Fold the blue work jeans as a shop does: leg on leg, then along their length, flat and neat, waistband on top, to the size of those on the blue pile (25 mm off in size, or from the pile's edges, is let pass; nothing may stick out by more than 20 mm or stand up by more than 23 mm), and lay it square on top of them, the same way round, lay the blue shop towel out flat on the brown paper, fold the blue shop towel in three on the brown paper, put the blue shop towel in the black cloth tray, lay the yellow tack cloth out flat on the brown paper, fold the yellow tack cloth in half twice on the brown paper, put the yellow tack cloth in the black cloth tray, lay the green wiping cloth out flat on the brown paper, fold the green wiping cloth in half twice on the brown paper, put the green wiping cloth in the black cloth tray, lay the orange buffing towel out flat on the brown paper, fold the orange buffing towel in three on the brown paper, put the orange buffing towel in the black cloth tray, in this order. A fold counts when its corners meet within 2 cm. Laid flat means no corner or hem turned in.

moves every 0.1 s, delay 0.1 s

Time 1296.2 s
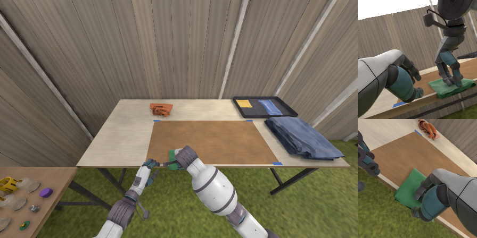C542 R499684345501599486491514599022t521537653i530579655m506579654e581660250 L466672334539565565500570429022t521463653i530421654m506421655e405646174 E500542

hold
Ri500502500
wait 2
Ri500502501
R500497499500500500500 L501501500
R501484499501500501500 L502502500
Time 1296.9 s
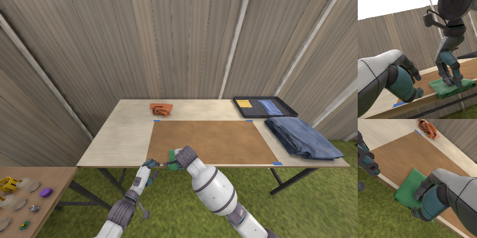C542 R499684345501599486491514599022t521537653i530579654m506579654e581660250 L466672334539565565500570429022t521463653i530421654m506421655e405646174 E500542

R504478498503500503500 L503502500
R508483495508500506500i500499499 L503502499
R511492492511500508500 L504503498501500500500
R512494492512500509500 L505503498
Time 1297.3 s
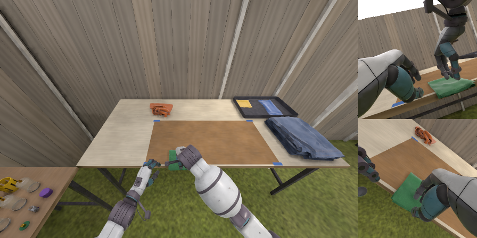C542 R501677344497600493490507599023t521537653i530580655m506579654e584659246 L467673333539565565500570429022t521463653i530421654m506421655e406647173 E500542

R511494492513500510500 L505503498
R511495493513500510500 L504503498
R511496492513500509500 L505503498501500500500
R511498490514501508500 L508503498
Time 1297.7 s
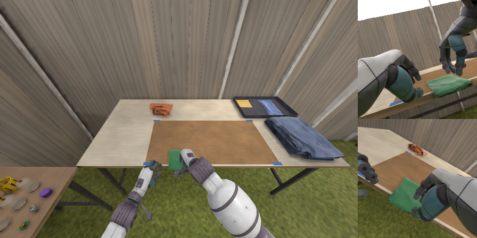C542 R505673342483598511491487599022t521537653i530579654m506579654e595657230 L469674333539565566500571430022t521463653i530421654m506421655e408647173 E500542

R511501489515501507500 L511504497501500500500
R510503488515501506500 L513504496501500500500
R510504487515501506500 L513505497501500500500
R509504487515501506500e498491449 L512505498501500500500
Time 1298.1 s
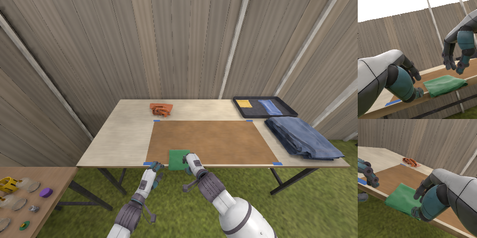C542 R509673338473591531494466594022t521537653i530579654m506579654e601654211 L473675332539563567500572431022t521463653i530421654m506421655e413648172 E500542

R509505488516501506500 L512505497502500500500
R508506489516501505500 L513504497
R506509488516500504500 L514505497501500500500
R504513489516499504500 L515506498502500500500
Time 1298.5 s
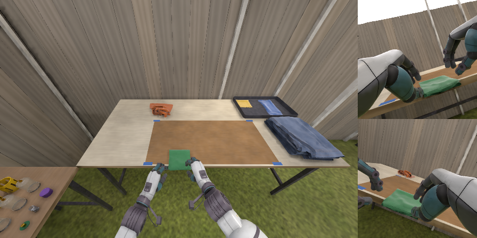C542 R513674334467579551499445584022t521537653i530579654m506579654e597651189 L479677331539562568500574433022t521463653i530421654m506421655e419649171 E500542

R502517490515499503500 L516507498502500500500
R501519491515499502500 L515507498502500500500
R501516492513499502500 L512506498
R500509495507499501500 L506504499
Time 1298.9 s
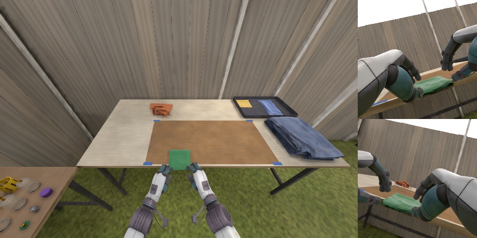C542 R514679331462564567500428569022t521537653i530579654m506579655e574650171 L485680330539560570500576435022t521463653i530421654m506421655e426650170 E500542

L502500500
hold
hold
hold
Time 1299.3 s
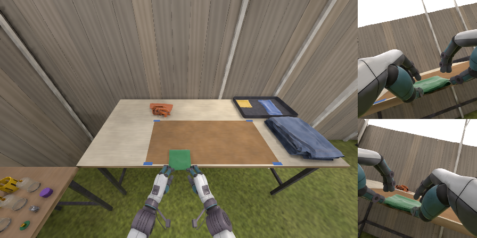C542 R514681329461559571500423564022t521537653i530579654m506579654e566650168 L487680329539560570500576435022t521463653i530421654m506421655e427651170 E500542

hold
L499500500
hold
hold
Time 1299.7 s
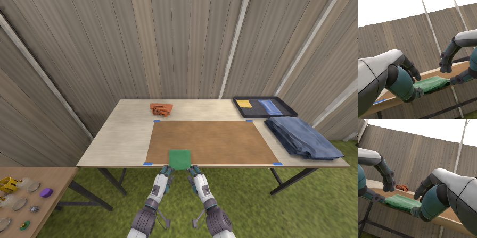C542 R514681329461559571500423564022t521537653i530579654m506579654e566650168 L487680329539560570500576435022t521463653i530421654m506421655e427651170 E500542

Lt500496500i500496500m500497499
Lt499498501i499495501
Lt499498501i499494501m501494502
Lt499496500i499494501m501494502
Lt500494500i500494501m501494502
